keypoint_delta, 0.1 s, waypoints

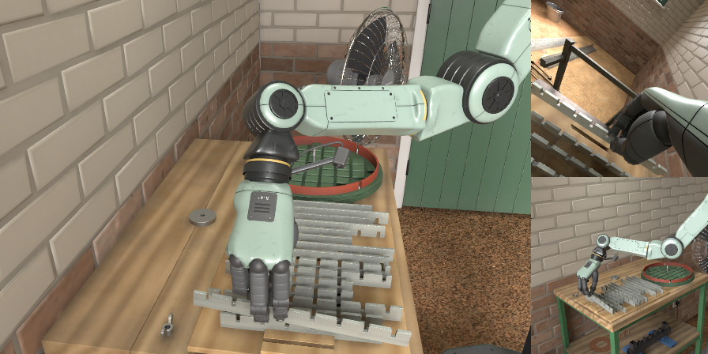R 8 442 509, -1 100 0, -16 0 -99, 0, tips 20 48 147, 30 67 149, 8 66 149, -13 52 68. Base. Camera 514, 0 44 90, 100 1 0

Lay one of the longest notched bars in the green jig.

R500497499501500501502500500t503522490i498489495m500489494r500500500 B500500500
